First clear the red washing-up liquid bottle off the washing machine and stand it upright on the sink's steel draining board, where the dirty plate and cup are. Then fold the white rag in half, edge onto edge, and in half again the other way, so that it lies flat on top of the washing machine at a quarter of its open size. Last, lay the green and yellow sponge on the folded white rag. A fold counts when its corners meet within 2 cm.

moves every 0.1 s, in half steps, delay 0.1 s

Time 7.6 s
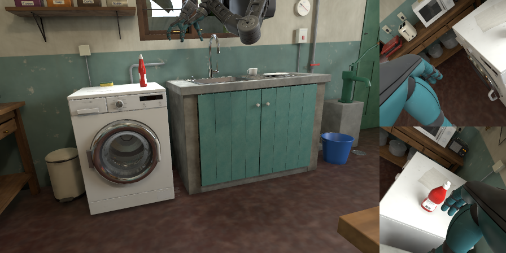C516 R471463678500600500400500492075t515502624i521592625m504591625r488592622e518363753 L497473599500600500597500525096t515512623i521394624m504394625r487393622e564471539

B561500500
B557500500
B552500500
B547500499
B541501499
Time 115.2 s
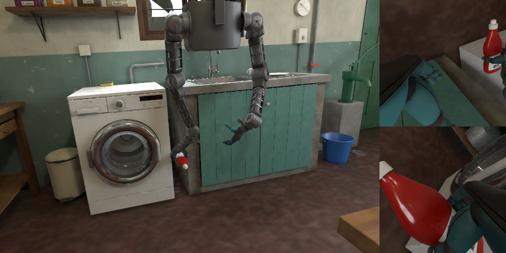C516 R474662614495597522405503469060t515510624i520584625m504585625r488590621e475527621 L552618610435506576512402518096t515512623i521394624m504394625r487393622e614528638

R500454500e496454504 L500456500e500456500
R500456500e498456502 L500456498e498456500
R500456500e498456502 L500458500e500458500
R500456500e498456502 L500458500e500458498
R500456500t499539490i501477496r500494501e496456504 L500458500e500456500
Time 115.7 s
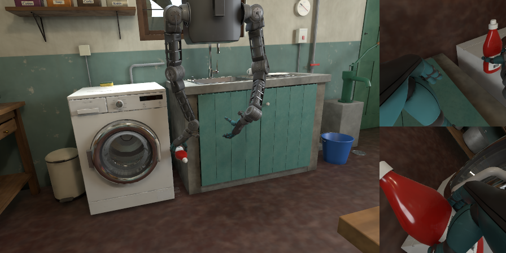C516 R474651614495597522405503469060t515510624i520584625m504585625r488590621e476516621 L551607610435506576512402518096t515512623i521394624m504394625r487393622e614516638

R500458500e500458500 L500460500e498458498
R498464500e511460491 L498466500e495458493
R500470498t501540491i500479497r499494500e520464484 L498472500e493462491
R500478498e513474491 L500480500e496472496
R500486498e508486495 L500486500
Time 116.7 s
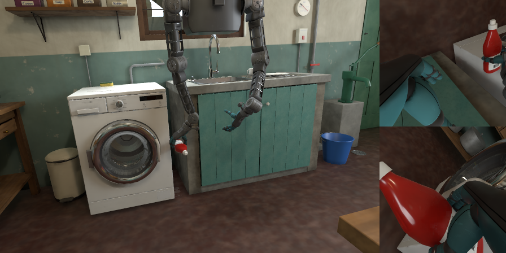C516 R475641614495597522405503469060t514510624i522583625m504585625r487590622e480506618 L551597610435506576512402518096t515512623i521394624m504394625r487393622e613506637

R511490463492498495500 L510486479492502495500
R525482426485498493500 L522472458483502488500
R532476404481498490500 L529464444479502486500
R534474409479498490500t503540491r500494500 L529464448479502486500
R533474417479496490500 L530466452479504486500
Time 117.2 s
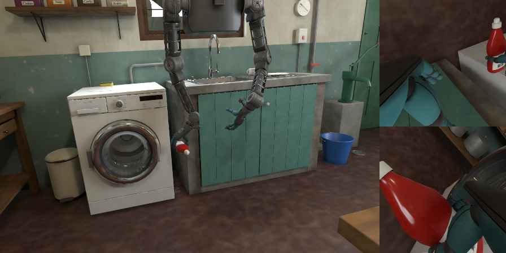C516 R480638599500599513406504468060t514510624i522583625m504585625r487590622e473506619 L556592601437520575505404529096t515512623i521394624m504394625r487393622e620505639

R533472419481496490500 L532466457479504486500
R534468415481498490500 L530466454479504486500
R534464415481498490500e477500490 L528464454479502486500
R531462420481498492500 L526462456479502486500
R531462422479496490500 L530460458479504486500
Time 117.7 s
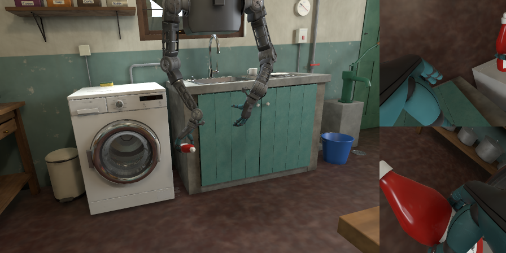C516 R488630577508600496407506464060t514510624i522583625m504585625r487590622e468505617 L564584590444542571494412547096t515512623i521394624m504394625r487393622e628502641

R535460427479496490500 L532458459481504486500
R532458429479498490500 L532458459481504486500
R530452428481498490500t504540490i499478497 L530456458479504488500
R530448428481498490500e481500488 L532456461479504486500
R536442429479496490500 L531456465479502486500
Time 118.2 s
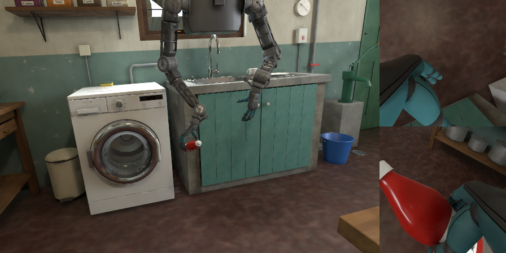C516 R497620558517596479408507461060t515510624i521583625m504585625r487590622e464505615 L572573579452561563486423563096t515512623i521394624m504394625r487393622e635499641

R540436431479496490500 L529456464479502486500
R540430435479498490500 L525456466481504488500
R535426439479498490500 L523454466483504488500
R533422439479496490500 L523452466485502489500
R533418441481496490500 L525450466485502491500
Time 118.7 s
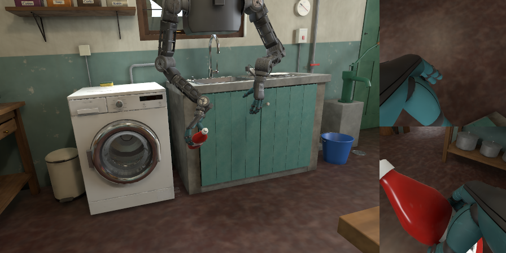C516 R507602540525589462410507457060t515510624i521584625m504585625r487590622e461504614 L580562569462576552479438575096t515512623i521394624m504394625r487393622e640496640

R537418443481498490500e487498489 L527450468485502491500
R537418445479498490500 L531448469485502491500
R534418451479496490500 L529448468487502491500
R530420456479496490500 L529446468487502491500
R530422460481498490500 L527446468485502491500
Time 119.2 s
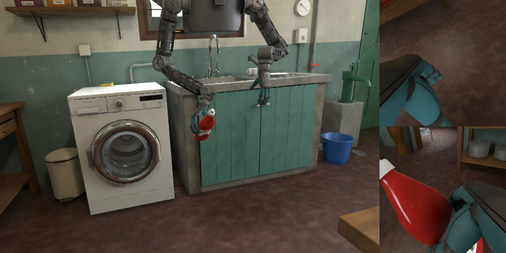C516 R516581526534579448412507453060t515510624i521584625m504585625r487590622e458504613 L587550561469585542476450583096t515512623i521394624m504394625r487393622e645493638

R531420463479498490500e495500492 L527446470485504489500
R531418465479496490500 L527446470485504489500
R527418466479496490500 L527444470487502491500
R527418470481498490500 L527444470487502491500
R529416472481498490500e497500490 L527442472485502491500
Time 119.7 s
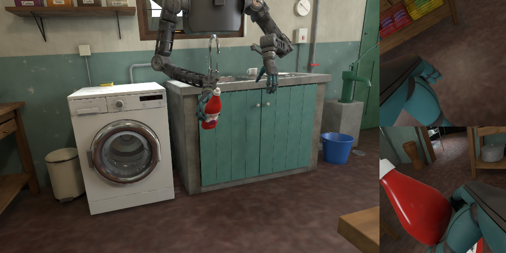C516 R524561516541565436414506450059t515510624i521584625m504585625r487590622e457504611 L594536553478592531474464589096t515512623i521394624m504394625r487393622e650490635

R529412472479496490500t502539491 L526438474485502489500
R526412474479496490500 L526436474485502489500
R524412478479498490500 L528436476485502491500e525478486
R524414480479498490500 L532436479485502491500
R524412478479496490500e499500484 L532434479485502491500
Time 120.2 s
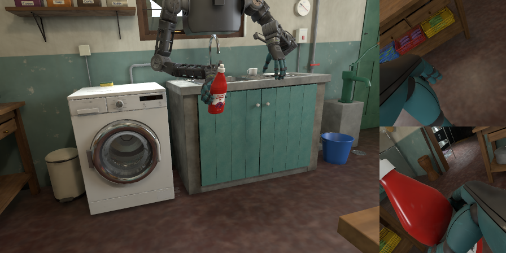C516 R531538510548549427415504447059t514510624i521583625m504585625r487590622e457504609 L602520546487598518473479594096t515512623i521394624m504394625r487393622e655485632

R522408474479496490500 L528434476485504491500
R522404478479496490500 L526434476487502489500
R525400486479498488500e507502485 L528430478487502489500
R525400492481498488500 L528432482485502491500
R519406494481498490500 L527438486487502491500
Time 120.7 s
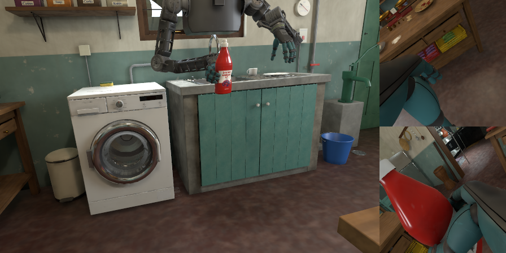C516 R538513505554530421417501444059t514510624i521583625m504585625r487590622e458504605 L610502540497600505474494596096t515512623i521394624m504394625r487393622e660480629

R510440495488498495500 L517460491491502493500
hold
L500500498500500500500
hold
R500498500
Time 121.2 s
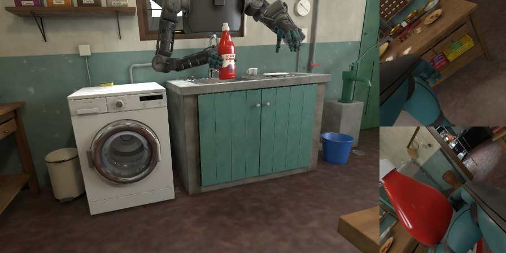C516 R539503504555523420418500443059t514510624i521583625m504585625r487590622e459505604 L613496538500600500474500597096t515512623i521394624m504394625r487393622e661478628

hold
hold
R502498500
R502498500
L500498498
hold
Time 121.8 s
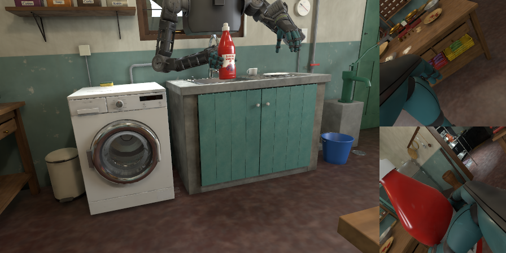C516 R540503504555523420418500443059t514510624i521583625m504585625r487590622e459505604 L613496538500600500474500597096t515512623i521394624m504394625r487393622e661478628

hold
Rt504539491m499489498r501494500 B500501500
B500504500
L500500500 B500510500
B500516500
B500521500
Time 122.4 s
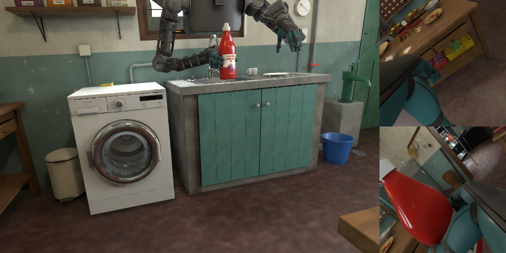C516 R542503504555523420418500443059t514510624i520583625m503585625r487590622e463505605 L615496538500600500474500597096t515512623i521394624m504394625r487393622e664478629

B500526500
B500531500
B499536500
B499541500
B500545500
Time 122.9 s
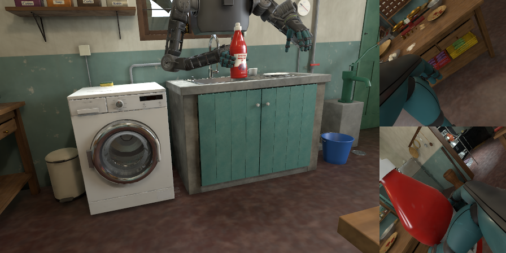C516 R557503509555523420418500443059t514510624i520583625m503585625r487590622e479505610 L630495543500600500474500597096t515512623i521394624m504394625r487393622e680478634

B500550500
B500554500
B500558500
B499561500
B499564500
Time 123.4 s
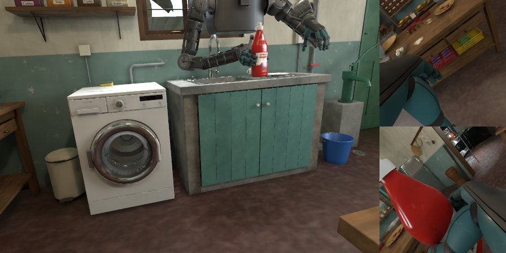C516 R583503516555523420418500443059t514510624i520583625m503585625r487590622e506505617 L656495549500600500474500597096t515512623i521394624m504394625r487393622e708478641

B500567500
B500570500
B500573500
B500575500
B499576500
